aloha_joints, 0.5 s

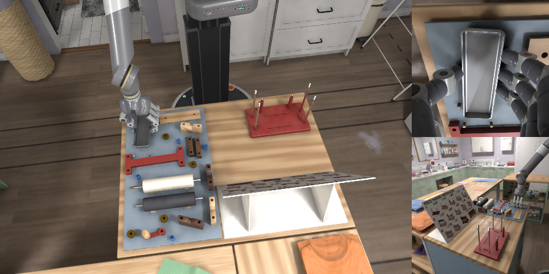R joints 65 56 28 100 -53 41 -103, 460 -380 33, 0 0 -100, 16 99 0, 51, tips 0 -38 176, 30 37 178, 0 37 178, -30 37 178. Torso joints 901. Base. Camera 1238 -231 1055, -54 7 -84, 20 98 -4
[1.136, 0.978, 0.488, 1.740, -0.926, 0.715, -1.806, 0.34, 0.000, -0.038, 0.176, 0.030, 0.037, 0.178, 0.000, 0.037, 0.178, -0.030, 0.037, 0.178, 0.901, 0.000, 0.000, 0.000]

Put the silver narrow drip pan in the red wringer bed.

[1.111, 0.818, 0.522, 1.860, -0.851, 0.743, -1.665, 0.24, 0.000, -0.028, 0.174, 0.030, 0.032, 0.177, 0.000, 0.032, 0.177, -0.030, 0.032, 0.177, 0.901, 0.000, 0.000, 0.000]
